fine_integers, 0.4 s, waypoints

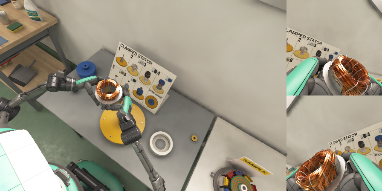R 461 47 309, 2 94 -34, 100 -1 2, 96, tips 3 -12 121, 20 113 120, 4 112 123, -15 104 122, -28 102 103. L 461 74 313, 3 -93 -36, -100 -2 -3, 96, tips 2 12 121, 18 -113 121, 2 -111 124, -14 -107 120, -28 -102 104. Base. Camera 202 -225 932, 48 21 -85, 54 -84 10
46063,4676,30876,-14622,-14620,-10484,9600,280,-1230,12102,2032,11293,12026,353,11197,12346,-1535,10393,12175,-2828,10166,10325,46064,7378,31266,14785,-14889,10531,9600,219,1214,12092,1790,-11257,12062,249,-11071,12396,-1390,-10745,12029,-2795,-10180,10371,0,0,0

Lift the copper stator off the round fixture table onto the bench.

42664,13276,31646,-14593,-14871,-10533,9600,1545,3337,12308,2040,8395,12727,384,9354,12593,-1208,9741,12268,-2799,10269,10335,42146,14427,31717,14523,-14911,10579,9434,1440,-3365,12314,2036,-8202,12753,430,-9195,12626,-1270,-9692,12257,-2795,-10185,10388,22,23,-12
